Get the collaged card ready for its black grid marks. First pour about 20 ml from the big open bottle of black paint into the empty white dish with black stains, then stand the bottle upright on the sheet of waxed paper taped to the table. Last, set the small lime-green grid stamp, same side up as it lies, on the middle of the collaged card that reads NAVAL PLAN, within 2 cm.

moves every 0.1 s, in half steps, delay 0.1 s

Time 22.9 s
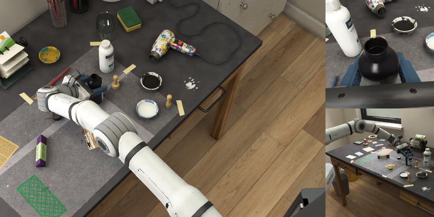C558 R471894521564545562570500428053e489820428

hold
hold
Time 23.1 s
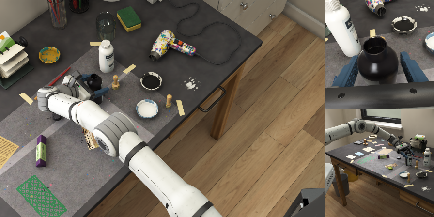C558 R471894521564545562570500428071e489819428

hold
R497498499
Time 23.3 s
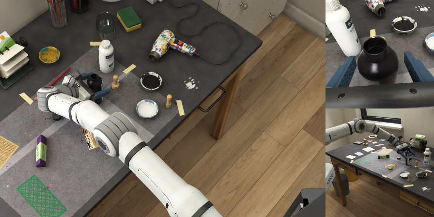C558 R471894521564545562570500428080e489819428

R490494492497500502500
R479488480494500506500
